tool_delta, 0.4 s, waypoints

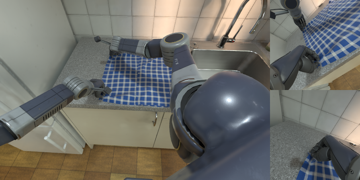R -150 533 739, -33 92 22, 12 -19 97, 0, tips 16 40 125, 23 50 126, 3 49 126, -12 47 122, -28 49 109. L -174 562 422, 0 100 3, -13 3 -99, 0, tips 16 -43 121, 28 -51 124, 4 -52 124, -13 -50 122, -28 -52 109. Camera 575, 0 77 63, 100 0 0

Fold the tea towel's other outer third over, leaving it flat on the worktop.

R494510491t501519493i497489496m501494497r500500500l500500500 L516498474500500500500t503475487i491515493m500509497r500502500l500502500
